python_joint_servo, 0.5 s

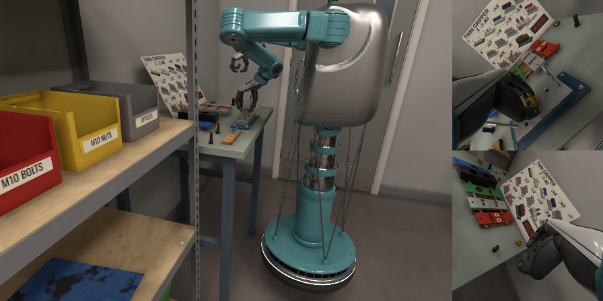R joints 63 72 -56 113 76 -59 9, 485 -309 1021, 1 -1 -100, 87 50 0, 6, tips 18 32 106, 18 62 108, 6 43 75. L joints 98 13 -123 130 36 -83 126, 354 35 912, 0 -1 -100, -100 9 0, 24, tips 15 -26 124, 25 -64 125, 6 -66 125. Torso joints 342. Base. Camera 87 1253 1210, 26 -89 -37, -96 -29 3
right.servo_j([1.101, 1.249, -0.982, 1.966, 1.320, -1.037, 0.160])
right.gripper.move(0.006)
right.move_thumb(0.018, 0.032, 0.106)
right.move_index(0.018, 0.062, 0.108)
right.move_middle(0.006, 0.043, 0.075)
left.servo_j([1.708, 0.230, -2.146, 2.268, 0.632, -1.453, 2.193])
left.gripper.move(0.024)
left.move_thumb(0.015, -0.026, 0.124)
left.move_index(0.025, -0.064, 0.125)
left.move_middle(0.006, -0.066, 0.125)
torso.move(0.342)
base.move(0.000, 0.000, 0.000)

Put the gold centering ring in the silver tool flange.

left.servo_j([1.675, 0.225, -2.167, 2.244, 0.595, -1.447, 2.198])
left.gripper.move(0.010)
left.move_thumb(0.017, -0.038, 0.121)
left.move_index(0.023, -0.057, 0.124)
left.move_middle(0.006, -0.062, 0.124)
